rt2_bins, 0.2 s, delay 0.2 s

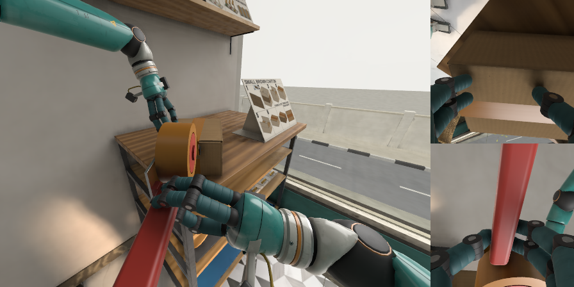R 344 99 110, 7 99 13, -26 -11 96, 16, tips 0 -18 145, 12 17 146, -12 13 146. L 609 203 133, -1 -35 -94, 99 11 -5, 68, tips 0 43 145, 12 -42 146, -12 -42 147. Base. Head 8 24. Camera 198 13 269, 91 13 -40, 14 -99 0

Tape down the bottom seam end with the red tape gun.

0 129 128 123 126 125 130 253 128 128 128 128 128 128 128 128 128 128 128 128 128 128 128 111 128 128 128 128 128 128 128 128 128 128 128 128 128 128
